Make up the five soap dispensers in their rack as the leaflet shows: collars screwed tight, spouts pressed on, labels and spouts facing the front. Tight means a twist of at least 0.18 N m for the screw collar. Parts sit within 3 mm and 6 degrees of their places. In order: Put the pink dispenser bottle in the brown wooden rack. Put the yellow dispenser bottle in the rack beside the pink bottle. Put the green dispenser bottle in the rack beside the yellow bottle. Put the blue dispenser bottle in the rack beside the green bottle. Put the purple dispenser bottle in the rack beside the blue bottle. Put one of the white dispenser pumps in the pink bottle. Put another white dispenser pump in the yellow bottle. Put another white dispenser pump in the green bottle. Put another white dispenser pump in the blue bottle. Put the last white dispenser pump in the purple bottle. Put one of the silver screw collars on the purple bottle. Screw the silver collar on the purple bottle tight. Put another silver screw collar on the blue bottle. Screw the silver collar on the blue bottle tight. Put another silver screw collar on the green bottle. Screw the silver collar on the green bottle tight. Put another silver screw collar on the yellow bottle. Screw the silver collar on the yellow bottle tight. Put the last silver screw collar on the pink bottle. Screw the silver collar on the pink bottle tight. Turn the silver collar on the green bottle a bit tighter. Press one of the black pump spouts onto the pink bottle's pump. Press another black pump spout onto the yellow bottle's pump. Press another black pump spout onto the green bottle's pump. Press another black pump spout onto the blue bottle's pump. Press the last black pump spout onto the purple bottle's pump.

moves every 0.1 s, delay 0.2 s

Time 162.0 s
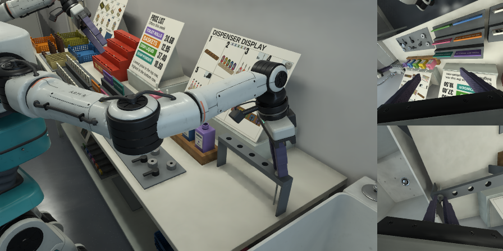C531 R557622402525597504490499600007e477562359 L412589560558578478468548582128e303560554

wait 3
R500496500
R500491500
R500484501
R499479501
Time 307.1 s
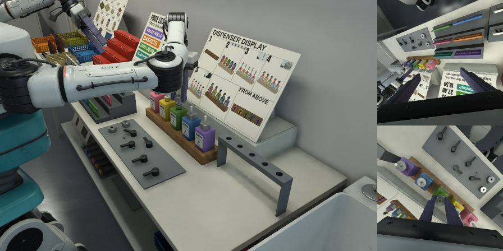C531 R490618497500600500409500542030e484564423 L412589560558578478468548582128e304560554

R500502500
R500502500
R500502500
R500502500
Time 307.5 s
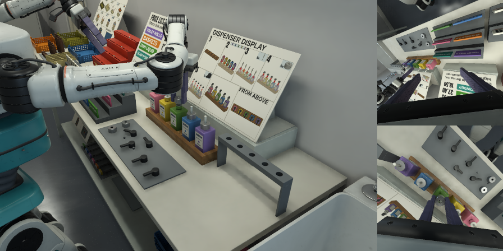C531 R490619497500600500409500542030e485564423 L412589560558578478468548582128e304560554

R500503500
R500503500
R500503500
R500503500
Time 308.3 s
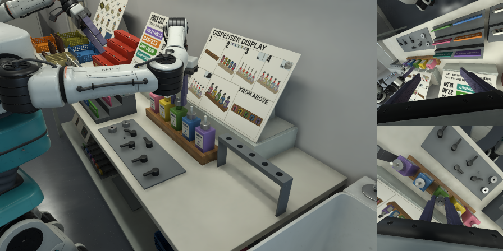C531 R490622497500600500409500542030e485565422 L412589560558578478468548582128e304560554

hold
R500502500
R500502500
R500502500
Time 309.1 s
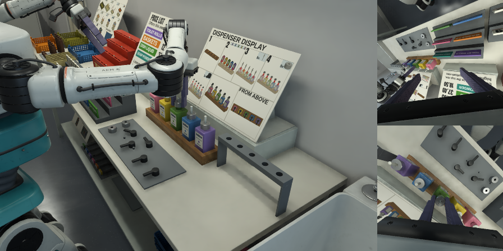C531 R490623497500600500409500542030e485566422 L412589560558578478468548582128e304560554

hold
R500502500
R500503500
R500504500
R500500500
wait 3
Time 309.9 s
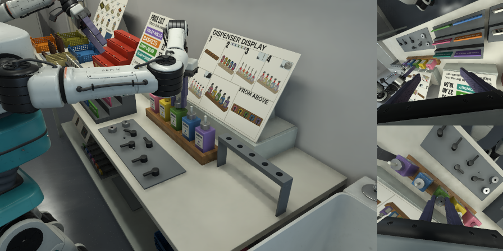C531 R490623497500600500409500542030e485566422 L412589560558578478468548582128e304561554

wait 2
R500501500501511500500
R500501500501530500500
R500501500500542500500
R500502500500546500500
R500501500500547500500
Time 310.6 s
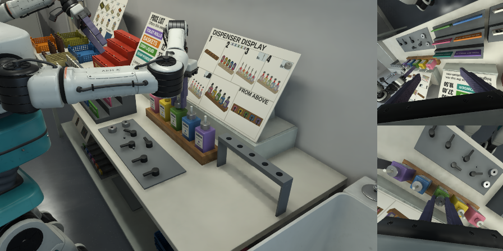C531 R490623497500600501426499567030e485567422 L412589560558578478468548582128e304560554

R500501500500547501500
R500501500500546501500
R500501500500546500500
R500501500500547500500
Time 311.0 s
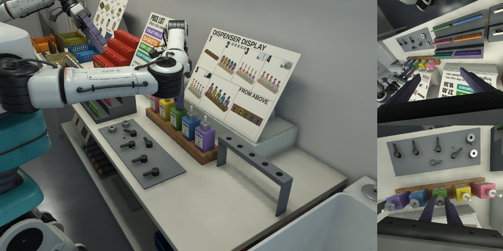C531 R490623497499600501489499599030e485567422 L412589560558578478468548582128e304560554

R500501500500547500500
R500501500500546500500
R500501500501546500500
R500501500501547500500
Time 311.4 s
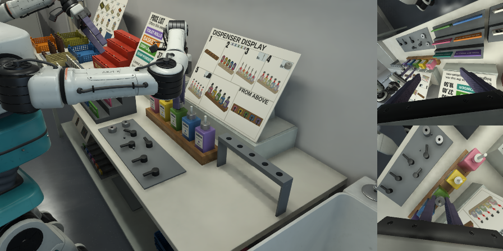C531 R490624496500600501557499582030e484568423 L412589560558578478468548582128e304560554

R500501501500547500500
R500501501500546500500
R500501500501546500500
R501501500501547500500
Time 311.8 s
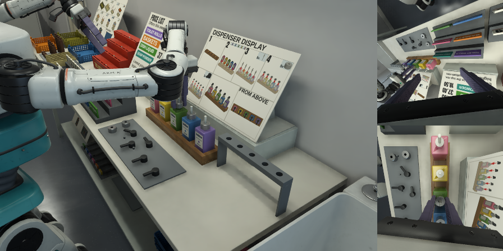C531 R490624496501600500597499525030e484569423 L412589560558578478468548582128e304560554

R501501500500547500500
R501501500500547500500
R501501500500547500500
R501501500500546500500
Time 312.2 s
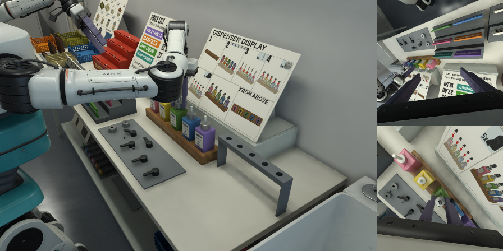C531 R490624496500600500589500455030e484570423 L412589560558578478468548582128e304560554

R500501500500546499500
R500501500500547499500
R501501500500547500500
R501501500500546500500
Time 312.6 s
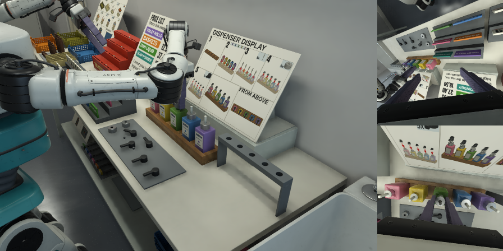C531 R489624496501600500529500404030e484571423 L412589560558578478468548582128e304560554

R501501500500546500500
R500501500500547500500
R500501500500547500500
R500501500500546500500
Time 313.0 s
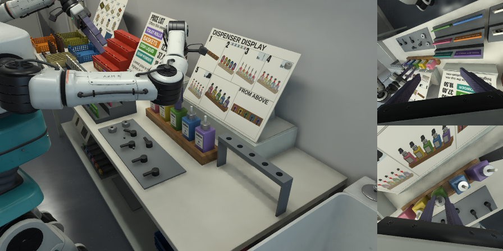C531 R489624496500600500467500406030e484572423 L412589560558578478468548582128e304560554

R501501500500546500500
R501501500500546500500
R501501500500533500500
R500501500500514500500
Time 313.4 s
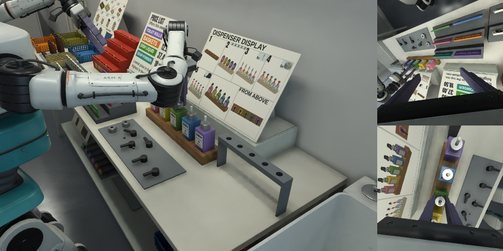C531 R489624497500600500413500450030e484574423 L412589560558578478468548582128e304560554

hold
hold
R501501500500499500515
R501501500500499500511
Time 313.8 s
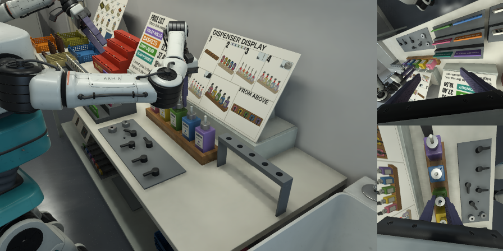C531 R489624497500600500405500470030e484574423 L412589560558578478468548582128e304560554

R500501500500500500500
hold
hold
hold
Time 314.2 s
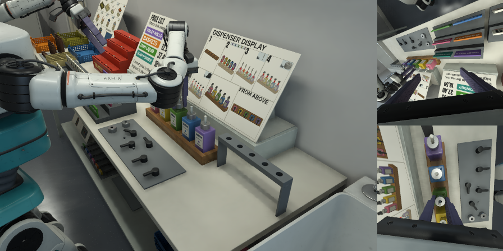C531 R489624497499600500405499470045e484574423 L412589560558578478468548582128e304561554

R500500501500493500500
R500500501500473500500
R500500500500455500500
R500499500500449500500
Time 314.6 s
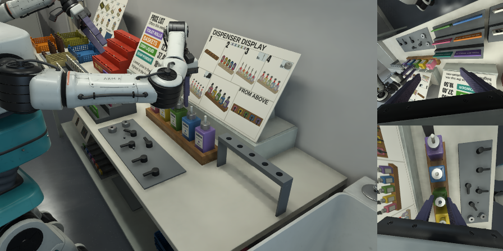C531 R489624497500600499412499452041e484574423 L412589560558578478468548582128e304560554

R500500500500448500500
R500500500500448500500
R501500500501448500500
R501500500501448500500
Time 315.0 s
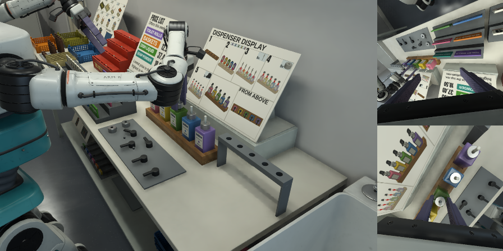C531 R489624497500600499463499407041e484572423 L412589560558578478468548582128e304560554

R500500500500448499500
R499500500500448499500
R499500500500448500500
R500500500500448500500
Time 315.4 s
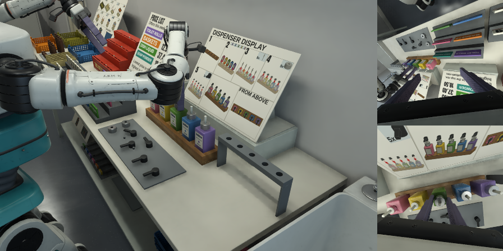C531 R489624496501600500541499409041e484571423 L412589560558578478468548582128e304560554

R501499500500448500500
R500499500500448500500
R500500500500448500500
R500501500500447500500
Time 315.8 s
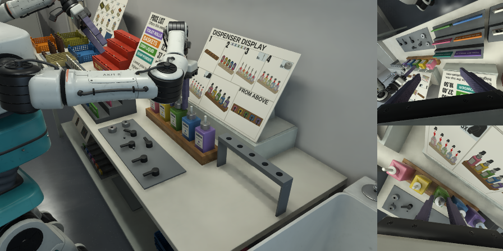C531 R490624496501600500594499467041e484570423 L412589560558578478468548582128e304560554

R500500500500448500500
R500500500500448500500
R500500500500448500500
R500500500500448500500
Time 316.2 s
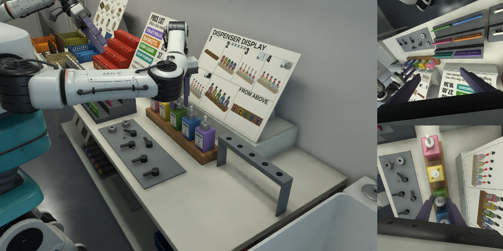C531 R490624496500600501589499545041e484569422 L412589560558578478468548582128e304560554

R500500500500448500500
R500500500500448500500
R500500500500448500500
R500500500500448500500
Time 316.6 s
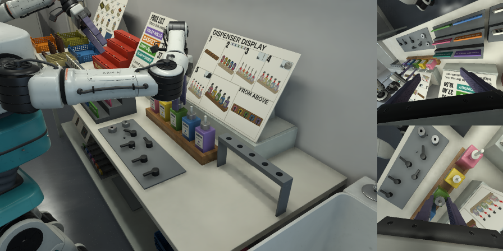C531 R490624497500600501529499596041e485568422 L412589560558578478468548582128e304560554

R500500500500448499500
R500500500500448499500
R500500500500447500500
R500500500499447500500
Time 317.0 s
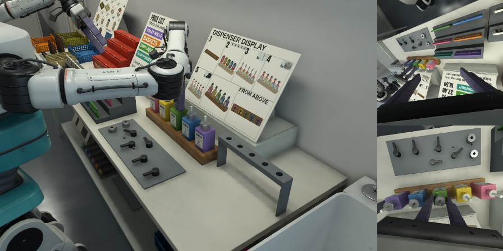C531 R490624497500600501451499587041e485568422 L412589560558578478468548582128e304560554

R500500500500455500500
R500500500500475500500
R500500500
hold
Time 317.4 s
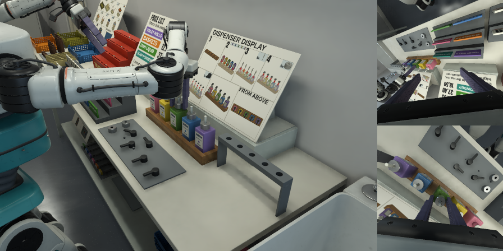C531 R490624497499600500406499535041e485567422 L412589560558578478468548582128e304560554

R500500500500500500460
hold
hold
hold
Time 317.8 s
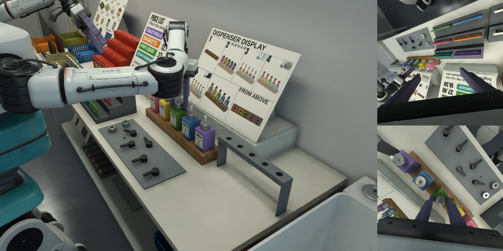C531 R490624497499600500405499532040e485567422 L412589560558578478468548582128e304560554

hold
hold
R500500500500506500500
R500501500500523500500
R500501500500539500500
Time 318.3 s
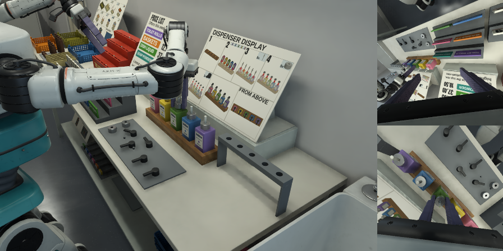C531 R490624497499600500407499536031e485567422 L412589560558578478468548582128e304560554

R500502500500545500500
R500502500500545500500
R500502500500545500500
R500502500500545500500
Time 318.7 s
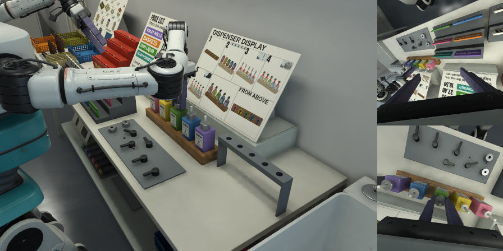C531 R490624497499600500447499585031e485568422 L412589560558578478468548582128e304560554

R500501500500545500500
R500502500500546500500
R500502500500546500500
R500501500500545500500
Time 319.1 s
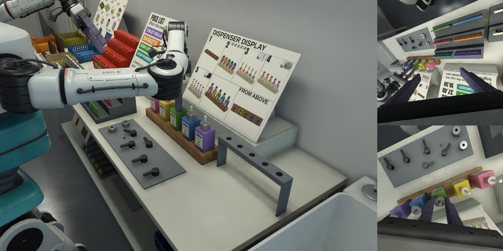C531 R490624497500600501514499599031e484569422 L412589560558578478468548582128e304560554

R500501500500545500500
R500501500501545500500
R500502500501546500500
R501501500500546500500
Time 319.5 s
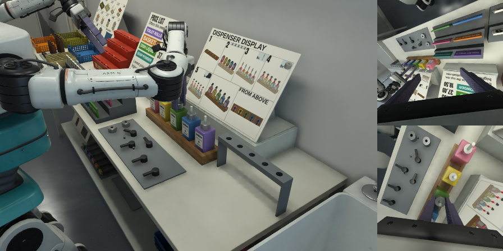C531 R490625496501600501580499560031e484569422 L412589560558578478468548582128e304560554

R501501501500545500500
R500501500500545500500
R500502500501545500500
R500501500501545500500
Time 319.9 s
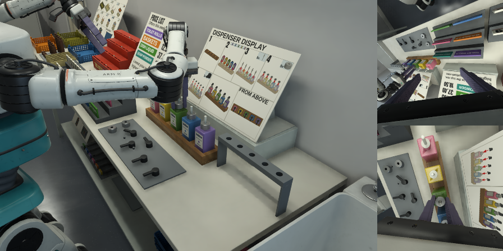C531 R490625496501600500600499503031e484570423 L412589560558578478468548582128e304560554

R500501500500546500500
R500501500500546500500
R500501500500545500500
R500501500500545500500
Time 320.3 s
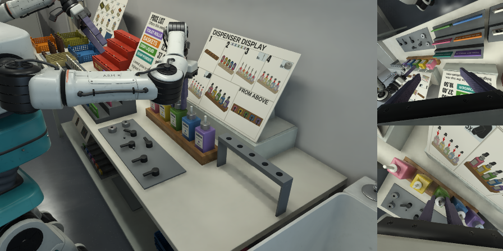C531 R489625496501600500572500431031e484572423 L412589560558578478468548582128e304560554

R500501500500546500500
R500501500500546500500
R500501500500545500500
R500501500500545500500
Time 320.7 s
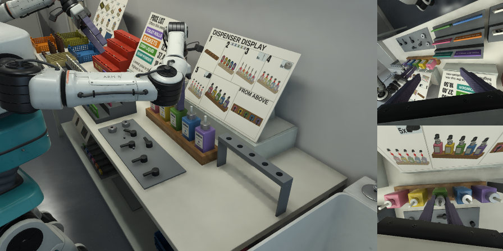C531 R489625496501600500519500402031e484573423 L412589560558578478468548582128e304560554

R500501500500545500500
R500501500500545500500
R500501500500546500500
R500501500500546500500
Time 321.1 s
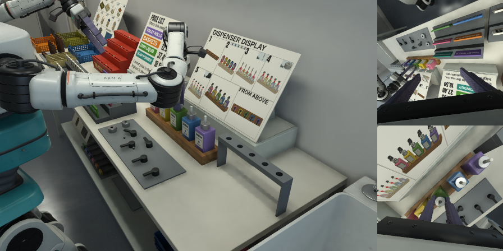C531 R489625497500600499452500412031e484574423 L412589560558578478468548582128e304560554

R501501500500545500500
R501501500500542500500
R500501500500526500500
hold
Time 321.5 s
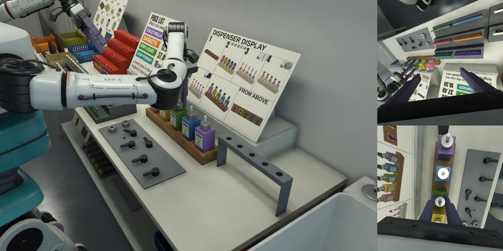C531 R489625497500600499407500462031e483575424 L412589560558578478468548582128e304560554

R500501500500501500500
hold
R500501500500500500514
R500501500500500500510
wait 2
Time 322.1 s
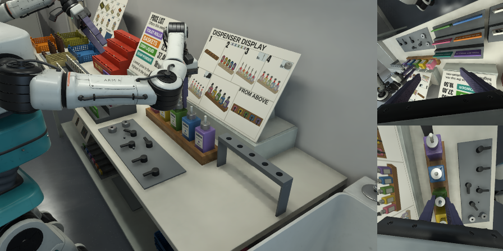C531 R489625497500600499405500470031e483576424 L412589560558578478468548582128e304560554

hold
hold
R500500501500496500500
R501500501500478500500
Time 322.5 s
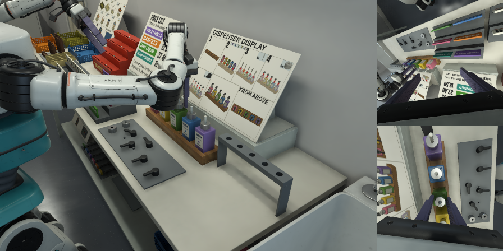C531 R489625497500600499405500469041e483576424 L412589560558578478468548582128e304560554

R500499500500458500500
R500499500500449500500
R500500500501448500500
R500500500501448500500
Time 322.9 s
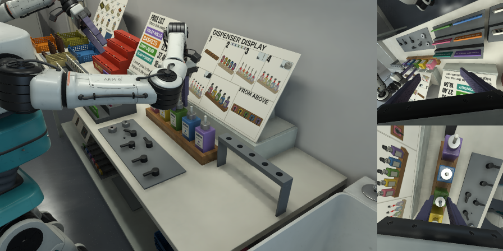C531 R489625497500600499434499425041e483575424 L412589560558578478468548582128e304560554

R500500500500448500500
R500500500500448499500
R500500500500448499500
R501500500500448500500
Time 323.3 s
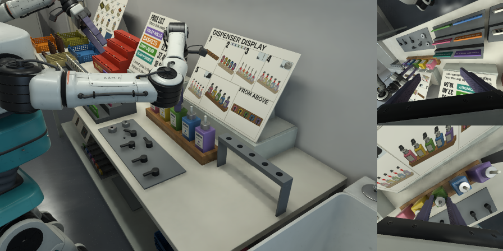C531 R489625496501600500508500400041e484573423 L412589560558578478468548582128e304560554

R501500500500448500500
R500500500500448500500
R500500500500448500500
R500500500500448500500
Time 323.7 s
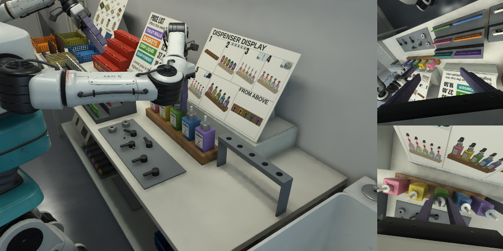C531 R490625496501600500577499437041e484572423 L412589560558578478468548582128e304560554

R500500500500448500500
R500500500500448500500
R500500500500448500500
R500500500500448500500
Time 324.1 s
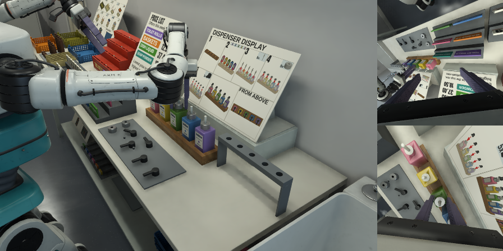C531 R490625496501600501598499522041e484571422 L412589560558578478468548582128e304560554

R500500500500448500500
R500500500500448500500
R500500500500448500500
R500500500500448500500
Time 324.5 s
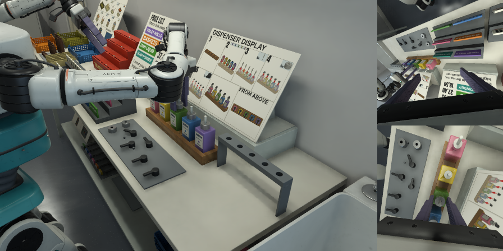C531 R490625497500600501552499585041e484570422 L412589560558578478468548582128e304560554

R500500500500448500500
R500500500500448500500
R500500500500448500500
R500500500500448499500
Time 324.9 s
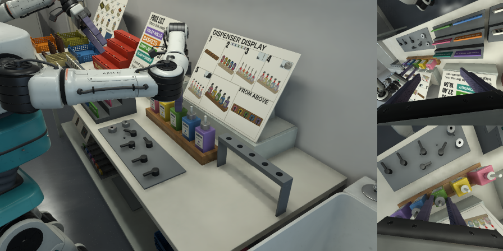C531 R490625497499600501484499599041e485569422 L412589560558578478468548582128e304560554

R500500500500448499500
R500500500500448500500
R500500500500451500500
R500500500500470500500
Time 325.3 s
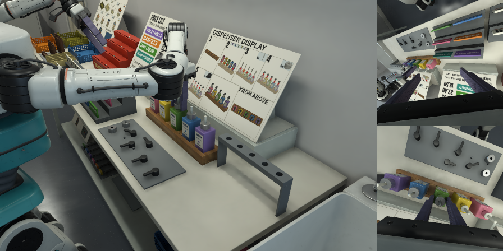C531 R490625497499600501413499549041e485568422 L412589560558578478468548582128e304560554

hold
R500500500500499500500
R500500500500500500460
hold
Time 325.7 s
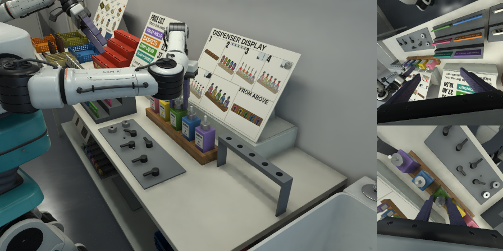C531 R490625497499600500406499533041e485568422 L412589560558578478468548582128e304560554

hold
hold
hold
hold
hold
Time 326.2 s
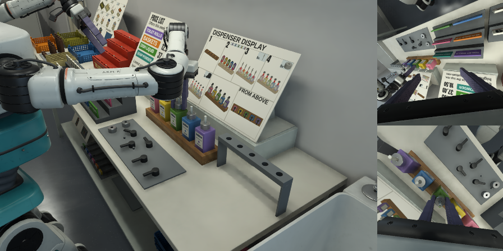C531 R490625497499600500406499533031e485568422 L412589560558578478468548582128e304560554

hold
R500500500500510500500
R500501500500529500500
R500501500500542500500
R500502500500545500500
R500502500500545500500
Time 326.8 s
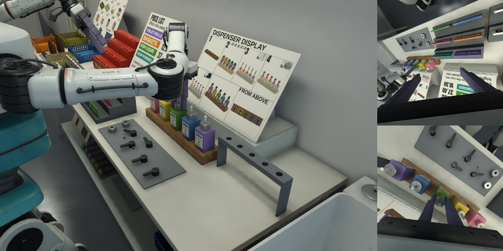C531 R490625497499600501425499566031e485568422 L412589560558578478468548582128e304560554

R500502500500545500500
R500502500500545501500
R500501500500545501500
R500501500500545500500
